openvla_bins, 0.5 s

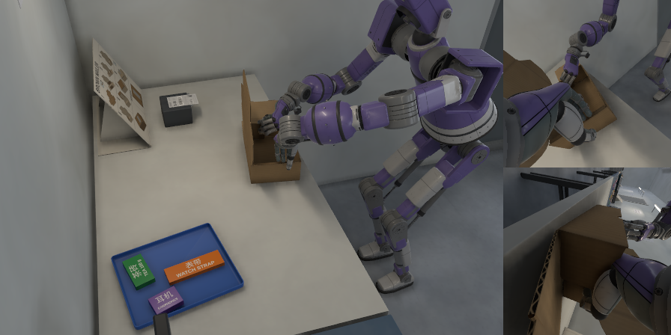R 18 -140 1747, -91 36 19, 9 64 -77, 0, tips 18 36 107, 20 50 108, 6 45 63, -10 43 56. L 117 -18 1531, 0 79 62, 11 61 -78, 24, tips 15 -26 124, 21 -66 124, 4 -66 125, -13 -68 122. Base. Camera 1063, 0 -77 -64

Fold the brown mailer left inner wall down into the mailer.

128 128 128 128 128 128 0 128 128 128 128 128 128 128 128 128 128 128 128 128 132 130 128 128 128 75 128 128 128 128 126 129 128 126 129 128 128 128 128 128 128
